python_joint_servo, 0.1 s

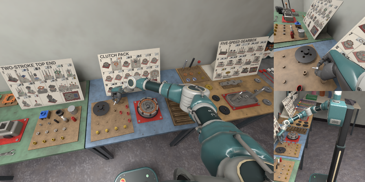R joints 56 24 -83 66 95 -38 -12, 567 46 855, -29 26 -92, 71 71 -2, 2, tips 16 35 125, 16 59 126, 7 44 68, -10 41 61, -22 40 55. Torso joints 815. Base. Head -11 53. Camera 128 -17 1528, 59 -11 -80, -19 -98 0
arm.servo_j([0.983, 0.414, -1.441, 1.145, 1.662, -0.665, -0.207])
arm.gripper.move(0.002)
arm.move_thumb(0.016, 0.035, 0.125)
arm.move_index(0.016, 0.059, 0.126)
arm.move_middle(0.007, 0.044, 0.068)
arm.move_ring(-0.010, 0.041, 0.061)
arm.move_little(-0.022, 0.040, 0.055)
torso.move(0.815)
base.move(0.000, 0.000, 0.000)
head.move(-0.192, 0.924)

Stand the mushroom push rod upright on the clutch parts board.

arm.servo_j([1.100, 0.446, -1.652, 1.356, 1.208, -0.571, 0.324])
arm.gripper.move(0.000)
arm.move_thumb(0.016, 0.040, 0.123)
arm.move_index(0.017, 0.054, 0.124)
arm.move_ring(-0.010, 0.042, 0.061)
arm.move_little(-0.021, 0.040, 0.055)
torso.move(0.814)
